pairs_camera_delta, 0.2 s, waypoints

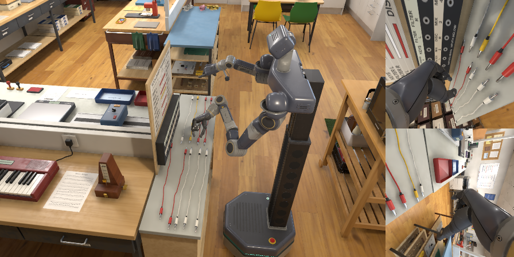R 105 -378 2177, -16 14 98, -97 15 -18, 72, tips 15 -12 123, 15 106 124, 6 43 75, -10 40 66, -21 39 60. L 28 38 1765, -14 98 -12, 98 12 -13, 13, tips 15 -27 124, 15 -66 125, 6 -43 74, -10 -40 66, -21 -40 60. Base. Camera 1222, -1 -79 -61

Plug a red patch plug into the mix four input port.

R: position x=+0 y=+0 z=+0 grip=-1 thumb thumb_x=+0 thumb_y=+0 thumb_z=+0 index index_x=+0 index_y=+0 index_z=+0 middle middle_x=+0 middle_y=+0 middle_z=+0 ring ring_x=+0 ring_y=-1 ring_z=+1 little little_x=+1 little_y=-1 little_z=+0 | L: position x=+4 y=-8 z=+54 rotation rx=+0.7 ry=-1.9 rz=+0.9 thumb thumb_x=-1 thumb_y=+0 thumb_z=+1 index index_x=-1 index_y=+0 index_z=+0 middle middle_x=+0 middle_y=+0 middle_z=-1 ring ring_x=+0 ring_y=+0 ring_z=+0 little little_x=+0 little_y=+0 little_z=+0 | base forward=+0 left=+0 turn_left=+0.0
